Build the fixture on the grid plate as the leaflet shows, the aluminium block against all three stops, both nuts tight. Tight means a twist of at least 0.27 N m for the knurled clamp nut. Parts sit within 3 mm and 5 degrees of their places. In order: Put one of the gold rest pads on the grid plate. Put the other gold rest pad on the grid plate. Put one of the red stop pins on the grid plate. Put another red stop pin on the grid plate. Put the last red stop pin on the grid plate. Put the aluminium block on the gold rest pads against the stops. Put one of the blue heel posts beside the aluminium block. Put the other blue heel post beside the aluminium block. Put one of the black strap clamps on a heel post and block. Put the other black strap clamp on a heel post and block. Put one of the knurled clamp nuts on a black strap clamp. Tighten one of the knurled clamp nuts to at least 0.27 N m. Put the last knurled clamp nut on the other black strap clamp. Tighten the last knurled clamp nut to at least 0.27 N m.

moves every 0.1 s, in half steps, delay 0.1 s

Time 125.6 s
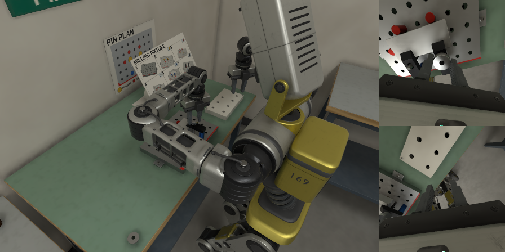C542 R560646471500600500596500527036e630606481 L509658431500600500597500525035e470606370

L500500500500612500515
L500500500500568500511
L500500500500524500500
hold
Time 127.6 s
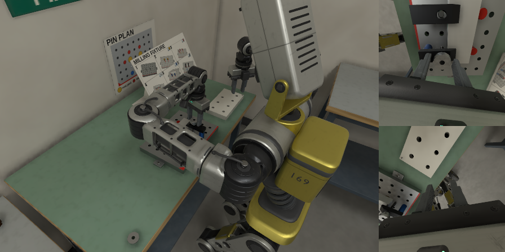C542 R560646471500600500596500527036e630606481 L509658431500600500424500565046e470604370

L500500500500382498500
L500500498500382498500
L500500498500382500500e500488498
L500500500500382500500
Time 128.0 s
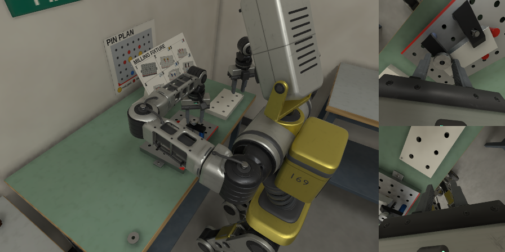C542 R560646471500600500596500527036e630606481 L509658430500600500402500481046e470603369

L500500500500382500500
L500500500500382500500
L500500500500382500500
L500500500500382500500e500488498
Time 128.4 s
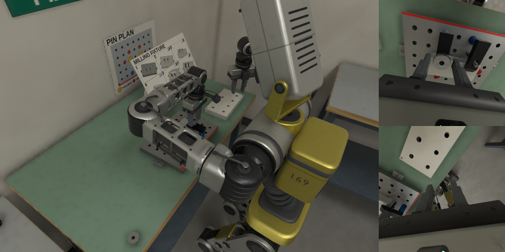C542 R560646471500600500596500527036e629606481 L509658430500600500453500412046e470601369

L500500500500382500500
L500500500500382500500
L500500500500390500460
L500498500500430500460
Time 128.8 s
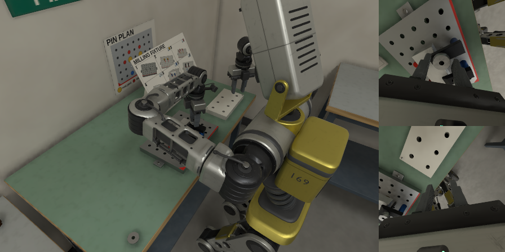C542 R560646471500600500596500527036e630606481 L509658430500600500540500408046e471600369

L500498500500474500465
hold
hold
hold
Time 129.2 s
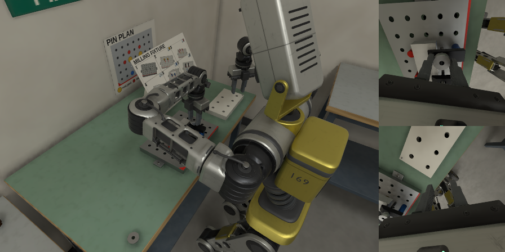C542 R560646471500600500596500527036e630606481 L509658431500600500566500425035e471599369

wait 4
L500498500500550500500e502494502
L500498500500600500500
L500498500500618500500
L500498500500618500500
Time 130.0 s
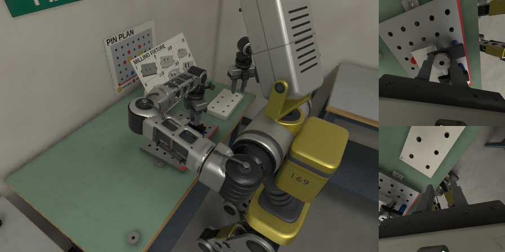C542 R560646471500600500596500527036e630606481 L509658430500600500524500403035e471600369

L500498500500618500500e500502500
L500498500500618500500
L500498500500620500500
L500498502500620500500
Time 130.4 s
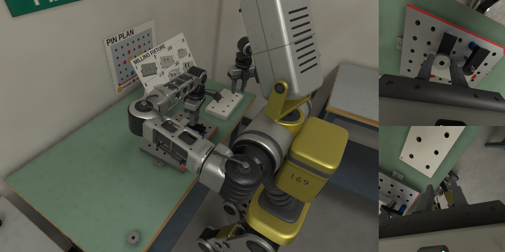C542 R560646471500600500596500527036e630606481 L509658430500600500439500421035e470602369

L500498502500618500500e500500500
L500498502500618500500
L502498502500618500500
L502498502500618500500
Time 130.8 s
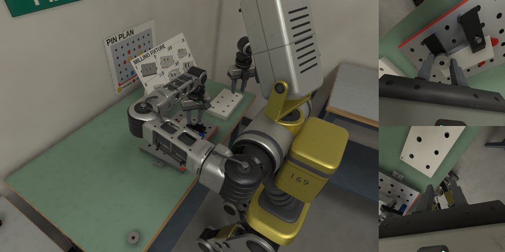C542 R560646471500600500596500527036e629606481 L509658430500600500401500487035e470602369

L502498502500620500500
L502498502500620500500e500500500
L502498502500620500500
L502498502500618500500
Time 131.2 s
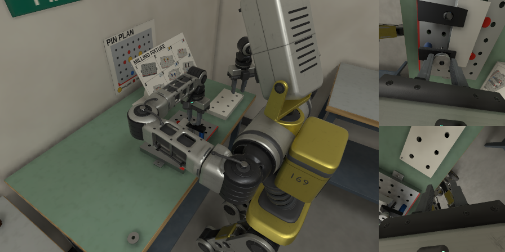C542 R560646471500600500596500527036e630606481 L509658430500600500428500569035e470604369

L502498500500618500500
L502498500500620500500e500500500
L502498500500620500500
L502498500500618500500
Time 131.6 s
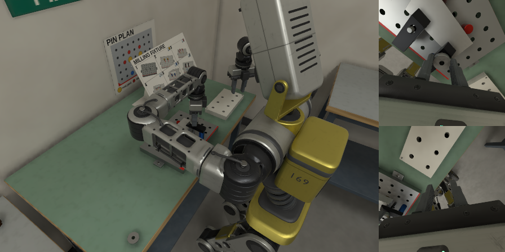C542 R560646471500600500596500527036e630606481 L509658431500600500510500600035e470605369

L502498500500618500500e500502500
L502496500500620500500
L502498500500620500500
L502498500500618500500e500500500
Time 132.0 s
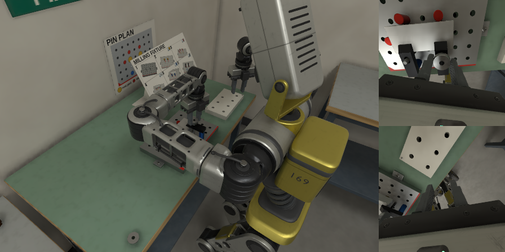C542 R560646471500600500596500527036e630606481 L509658431500600500584500554035e470606370

L502498500500618500500
L502498498500610500515
L502498498500570500511
hold
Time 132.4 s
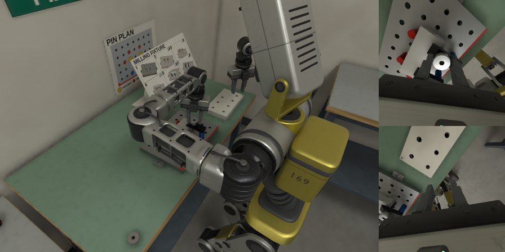C542 R560646471500600500596500527036e630605481 L509658431500600500596500471050e470606370

L498500500
L498500500500492500500
L500500500500450500500e500494500
L500500500500406500500
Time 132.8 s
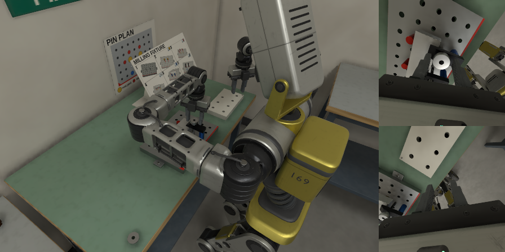C542 R560646471500600500596500527036e630605481 L509658430500600500593500462046e470607369

L500500500500386500500
L500500500500382500500e502492502
L500500500500380500500
L500498502500380500500
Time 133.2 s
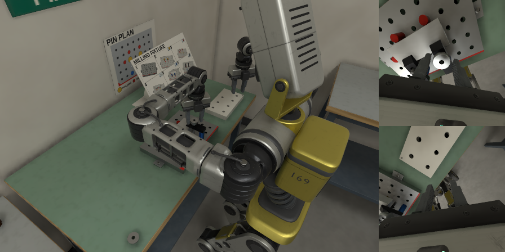C542 R560647471500600500596500527036e630606481 L509658430500600500592500539046e470605369

L500498500500382500500
L500502500500382500500
L500502500500382500500e500496500
L500500500500382498500
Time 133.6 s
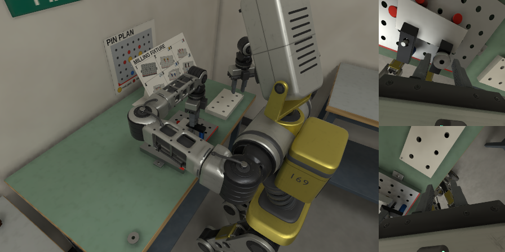C542 R560646471500600500596500527036e629606481 L509658431500600500526500597046e470605370

L500500500500382500500e500494500
L500500500500382500500
L500500500500382500500e500490498
L500500500500382500500
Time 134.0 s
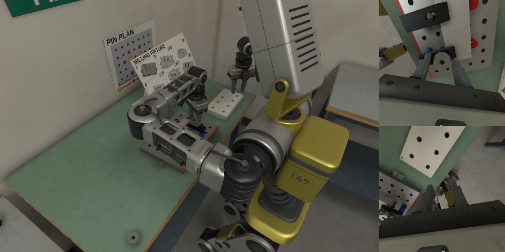C542 R560646471500600500596500527036e630605481 L509658431500600500441500581046e470604370

L500498500500382500500
L500500500500382498500
L500502500500382498500e500494500
L500500500500380500500
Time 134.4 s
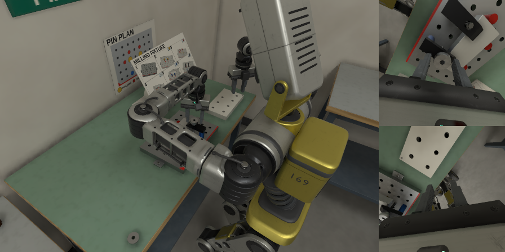C542 R560646471500600500596500527036e630606481 L509658430500600500400500505046e470603369

L500500500500380500500
L500500500500382500500
L500500500500382500500e502492502
L500498500500382500500
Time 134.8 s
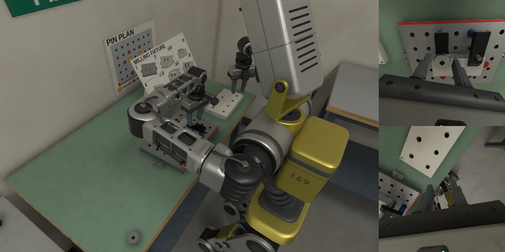C542 R560646471500600500596500527036e630606481 L509658430500600500434500424046e470602369

L500498500500382500500
L500500500500382500500e502486500
L500502500500382500500
L500500500500390500460
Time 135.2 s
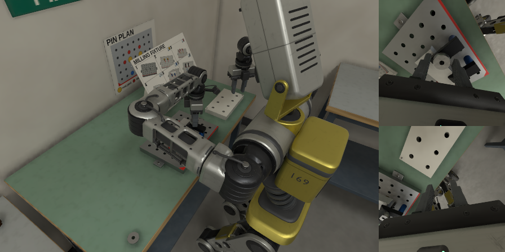C542 R560646471500600500596500527036e630606481 L509658430500600500518500402046e471600370

L500500500500432500460
L500500500500476500465
hold
hold
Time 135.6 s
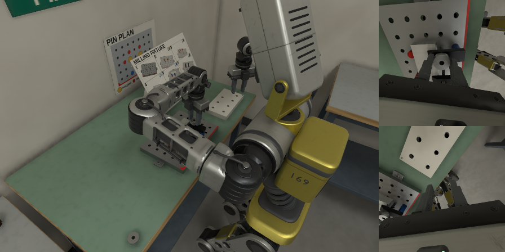C542 R560646471500600500596500527036e630606481 L509658431500600500565500424035e471599370

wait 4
L500502498
hold
hold
L500502498500550500500
L500502498500598500500
L500502500500616500500e500508502
L500502500500620500500
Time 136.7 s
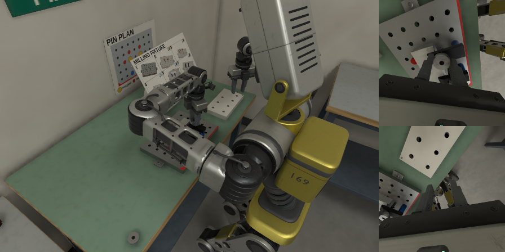C542 R560646471500600500596500527036e630606481 L509658431500600500535500406035e471600369

L500502500500620500500
L500502500500618500500e500502500
L500502500500618500500
L500502500500618500500
